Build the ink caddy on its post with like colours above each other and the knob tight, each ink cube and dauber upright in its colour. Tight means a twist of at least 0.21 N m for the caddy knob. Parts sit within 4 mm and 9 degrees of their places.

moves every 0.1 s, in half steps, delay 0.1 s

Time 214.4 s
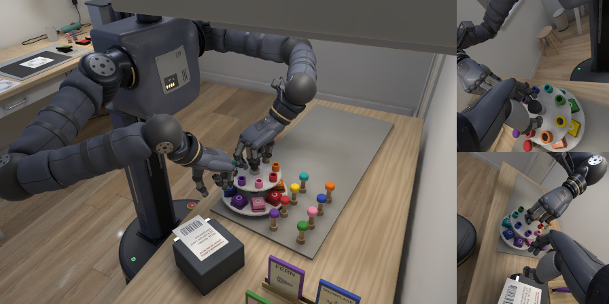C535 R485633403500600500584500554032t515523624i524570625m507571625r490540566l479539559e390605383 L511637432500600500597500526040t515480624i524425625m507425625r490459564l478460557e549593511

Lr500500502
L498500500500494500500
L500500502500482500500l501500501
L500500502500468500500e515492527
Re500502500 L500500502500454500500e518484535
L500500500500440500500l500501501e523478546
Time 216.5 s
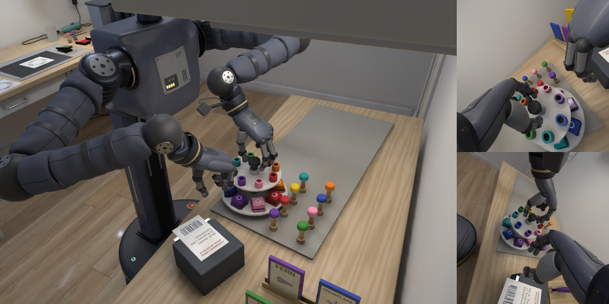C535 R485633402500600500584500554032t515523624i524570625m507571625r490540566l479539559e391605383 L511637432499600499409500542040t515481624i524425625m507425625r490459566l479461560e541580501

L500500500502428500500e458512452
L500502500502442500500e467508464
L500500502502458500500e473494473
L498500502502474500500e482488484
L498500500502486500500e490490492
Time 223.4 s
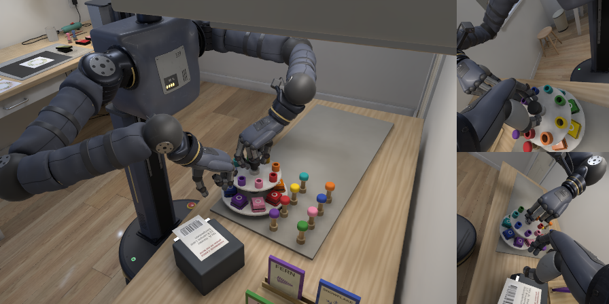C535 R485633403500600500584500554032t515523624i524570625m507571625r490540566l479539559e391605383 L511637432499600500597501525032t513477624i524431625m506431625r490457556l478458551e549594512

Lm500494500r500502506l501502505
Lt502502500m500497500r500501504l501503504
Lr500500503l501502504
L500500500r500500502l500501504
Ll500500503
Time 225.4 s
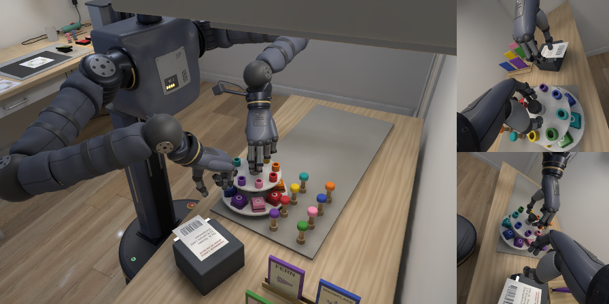C535 R485633402500600500584500554032t515523624i524570625m507571625r490540566l479539559e391605383 L511637432500600500484500599040t515481624i524426625m506425625r490460566l479461559e553576522

L500502498500410500500e470490439
L500498498500408500500e464490432
L502498500502408500500e457494428
L500500500502408500500e452500427
L500502500502410500500e451508431
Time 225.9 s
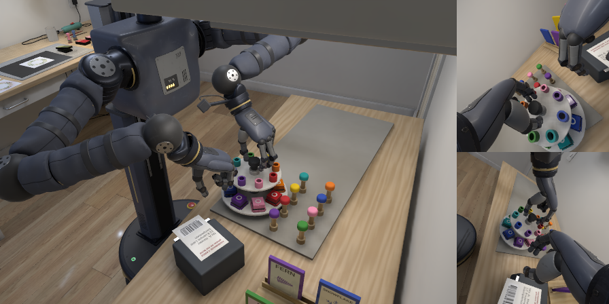C535 R485633403500600500584500554032t515523624i524570625m507571625r490540566l479539559e391605383 L511637432499600499416500554040t515481624i524426625m506425625r490460566l479461559e544575505

L498500502502416500500e453512437
L498500502502424500500e457516446
L498500502502436500500e466514461
L500502502502450500500
L498500502502468500500
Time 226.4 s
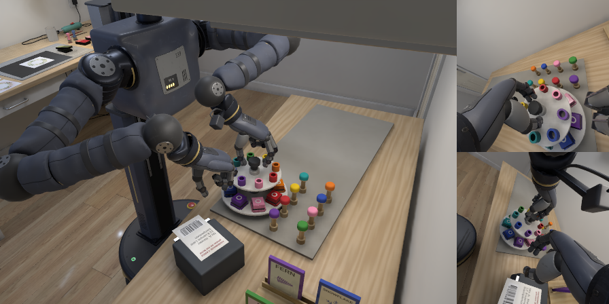C535 R485633402500600500584500554032t515523624i524570625m507571625r490540566l479539559e391605383 L511637432500600499400500494040t515481624i524426625m506425625r490460566l479461559e534578493

L498500502502482500500
L498500500500492500500
L500500500
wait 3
Lt500499500i500501500m500501500
Lt500496500i500504500m500505500
hold
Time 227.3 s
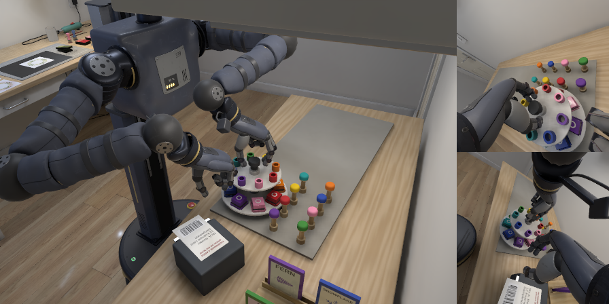C535 R485633402500600500584500554032t515523624i524570625m507571625r490540566l479539559e391605383 L511637432500600500401500485039t515481624i524427625m506426625r490460566l479461559e533579492

Lt500496500i500504500m500505500
Lt500497500i500504500m500505500
Lt500497500i500504500m500505500
Lt500500501i500504500m500505500
Lt500502500i500504500m500505500
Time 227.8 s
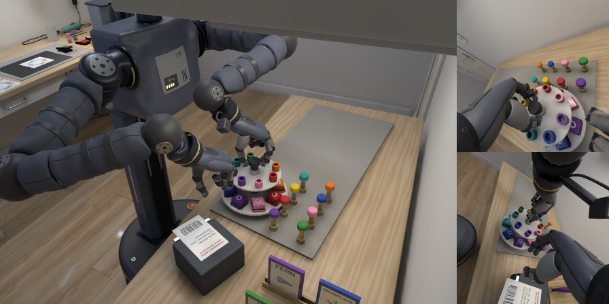C535 R485633402500600500584500554032t515523624i524570625m507571625r490540566l479539559e391605383 L511637432500600500401500485028t515476624i524433625m506434625r490460566l479461559e533579492

Lt500496499i500501500m500502499
Lt501487497i499504499m500504498r500500498l500500498
Lt502480495i499507497m500507496r500500497l501500497
Lt502480495i499509497m500509496
L500500500i499510497m500510496r500500497l501499497
L500500500r500500497
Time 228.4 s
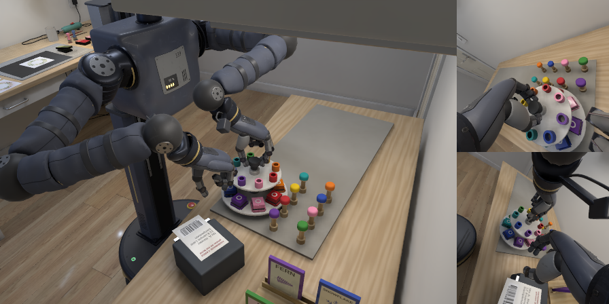C535 R485633402500600500584500554032t515523624i524570625m507571625r490540566l479539559e391605383 L511637432500600500401500485024t515474624i524434625m506435625r490460563l479461556e533579492

Ll500500498
Lm500509497r500499497l500500498
hold
L500500500500502500500r500499497l500499498
L500500498500508500500
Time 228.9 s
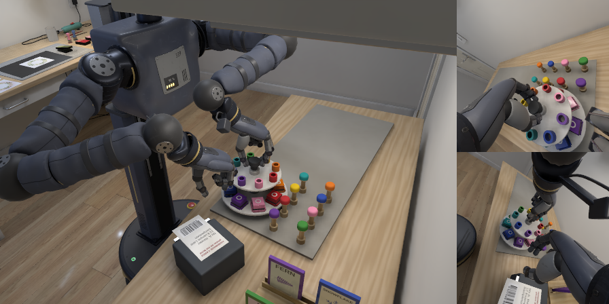C535 R485633403500600500584500554032t515523624i524570625m507571625r490540566l479539559e391605383 L511637432500600500401500486024t515474624i524435625m506436625r490459559l479460553e533579492

L500500498500516500500
L500500500500526500500r500499498l500499499
L500500500500536500500
L498500500500546500500
L500500500500552500500
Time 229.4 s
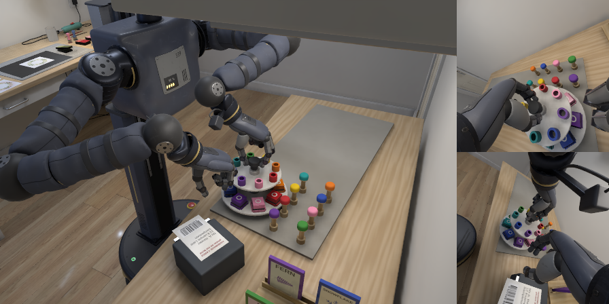C535 R485633403500600500584500554032t515523624i524570625m507571625r490540566l479539559e391605383 L511637432500600500401500513024t515474624i524434625m506435625r490458556l478458551e537578496

L500500500500556500500
L500500500500558500500
L500500500500558500500e535514543
L500500500500558500500
L500500498498556502500
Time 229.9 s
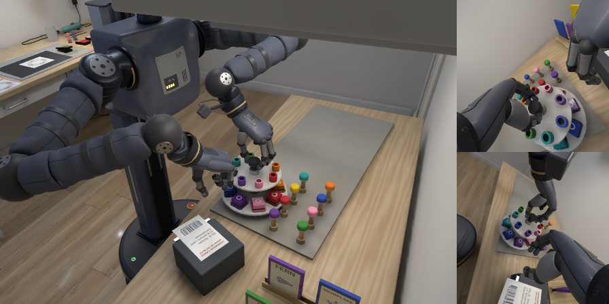C535 R485633403500600500584500554032t515523624i524570625m507571625r490540566l479539559e391605383 L511637432500600500421500561024t516474624i524434625m506436625r490458556l478458551e545579506

L498500500498556500500
L498500500500558500500
L498500500500558500500
L496500501500558502500e522502544
L497500503500558502500e517500539
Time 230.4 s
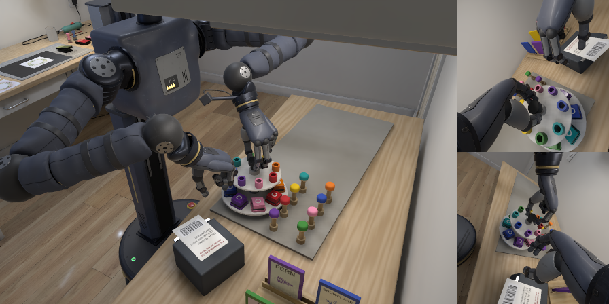C535 R486633402500600500584500554032t515523624i524570625m507571625r490540566l479539559e391605383 L511637432500600500463500593024t515474624i524434625m506435625r490458556l478458551e552580518

L498500502500558500500e514502534
L498500502500558500500e513506530
L498500502500556500500
L498500502500556502500
L498498502500558502500
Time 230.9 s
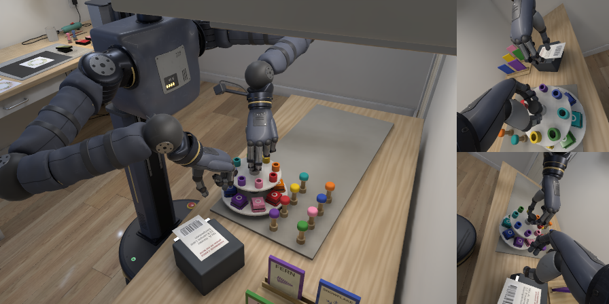C535 R485633402500600500584500554032t515523624i524570625m507571625r490540566l479539559e390605383 L511637431501600500514500599024t515474624i524434625m506435625r490458556l478458551e555581525

L498500502500558502500
L498500502500558500500
R500498502 L499500504500558500500
L498500502500558500500
L498500502502558500500
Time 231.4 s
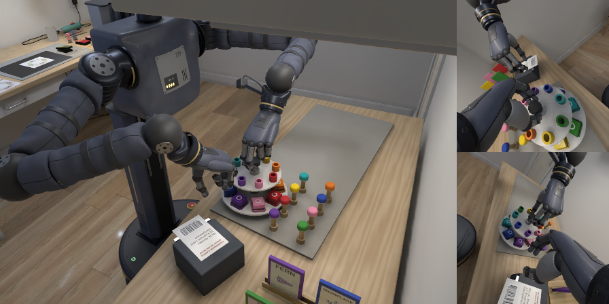C535 R485633402500600500584500554032t515523624i524570625m507571625r490540566l479539559e391605383 L511637431500600499563500578024t515474624i524434625m506435625r490458556l478458551e555589524

L499498504502558500500
L499500504500556500500
L499500504500554500500
L499500504502546500500
L500500502502538500500e485500469
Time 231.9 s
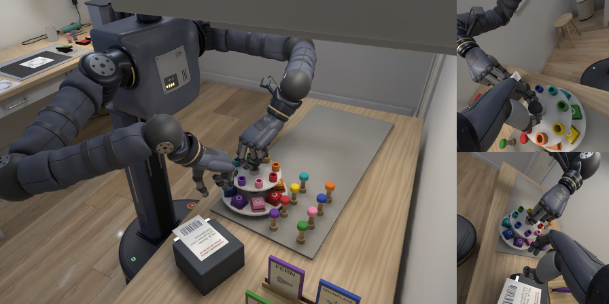C535 R486633402500600500584500554032t515523624i524570625m507571625r490540566l479539559e391605383 L511637431500600499592500539024t515474624i524434625m506435625r490458556l478458551e551594515

L501500504502528500500e489496478
L500500502502518500500
L500500502500510500500
hold
hold
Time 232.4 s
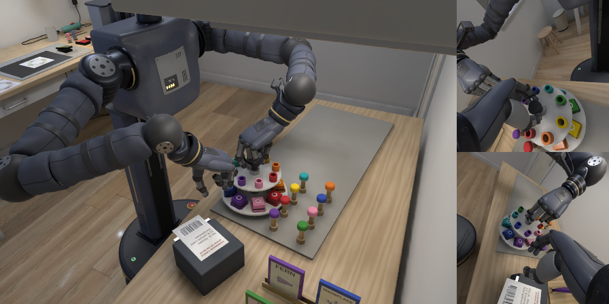C535 R485633402500600500584500554032t515523624i524570625m507571625r490540566l479539559e391605383 L511637431499600500597501525025t515474624i524434625m506435625r490457556l478458551e549594511

Lt501483496i498509498m500509497r500499500
Lt500492498i499504499m500504498
Lt500501500i500499500m500499500r500501500
Lt500502500i500498500m500498500r500501500
Lt500503500i500497500m500497500
Lt500503500i500496500m500496500
Lt500505500i500494500m500492500r500501502l500501502
Lr500501506l500501503
Lm500496500l501503504
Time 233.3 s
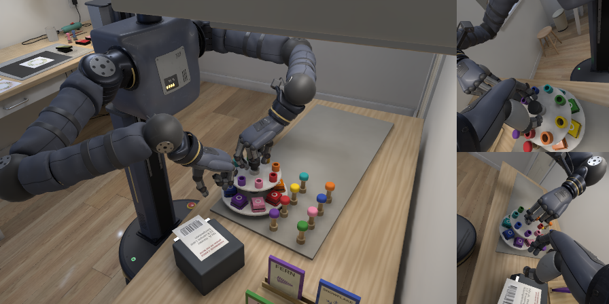C535 R486633403500600500584500554032t515523624i524570625m507571625r490540566l479539559e391605383 L511637432500600500597500525039t515480624i524427625m506426625r490459559l478459553e549594511

Lt500501500l501501505
Lr500500502l500500503
Lr500500502l500500503
Lr500500502
L500500502500494500500r500500502
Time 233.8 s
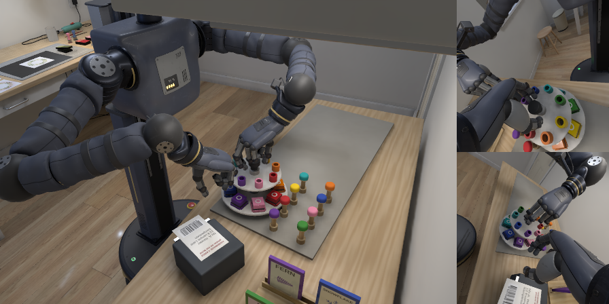C535 R485633403500600500584500554032t515523624i524570625m507571625r490540566l479539559e391605383 L511637432500600500597500525041t515481624i524426625m506425625r490460564l479461558e549594511

L500500502500488500500r500500502l500500501
R500500500 L500500502500476500500
L500500500500462500500
L500500500500446500500
L500500502500432500500e523474546
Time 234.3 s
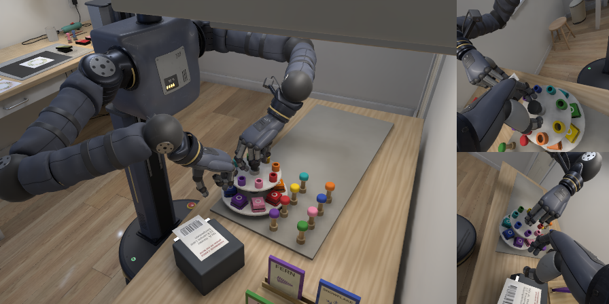C535 R486633402500600500584500554032t515523624i524570625m507571625r490540566l479539559e391605383 L511637432500600500586500551041t515481624i524426625m506425625r490460566l478461559e552594517

L500500502500424500500e522458544
L498498502500420500500e514452536
L498498500500420500500
L496500501498422500500e503470512
L498500500498422500500e500512500
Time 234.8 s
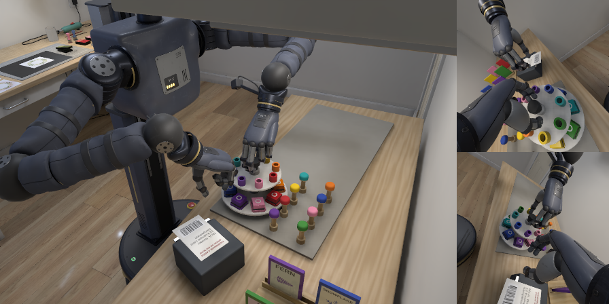C535 R485633403500600500584500554032t515523624i524570625m507571625r490540566l479539559e391605383 L511637432500600500532500595041t515481624i524426625m506425625r490460566l478461559e555583525

L500500500500418500500e497526486
L502498500500412500500
L500498498500408500500
L500500498500408500500
L500500498500408500500e466492432
